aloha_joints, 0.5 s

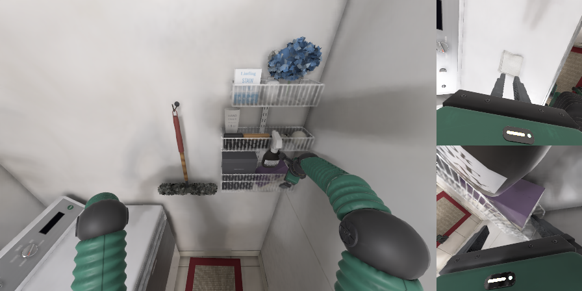R joints 20 29 7 83 -3 33 -71, 674 -364 1314, 56 -12 -82, 68 -49 54, 110. L joints 10 49 -32 94 12 31 -40, 460 542 1106, 0 35 -94, 1 -94 -35, 22. Torso joints 857. Base. Head 0 33. Camera 123 -8 1865, 84 0 -55, 0 -100 0
[0.179, 0.848, -0.562, 1.647, 0.216, 0.546, -0.701, 0.20, 0.356, 0.504, 0.123, 1.448, -0.058, 0.579, -1.241, 1.00, 0.857, 0.000, 0.000, 0.000, -0.002, 0.576]

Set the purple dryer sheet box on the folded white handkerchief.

[0.173, 0.848, -0.564, 1.647, 0.214, 0.548, -0.697, 0.20, 0.571, 0.450, 0.356, 1.590, 0.108, 0.384, -1.525, 1.00, 0.857, 0.000, 0.000, 0.000, -0.002, 0.576]
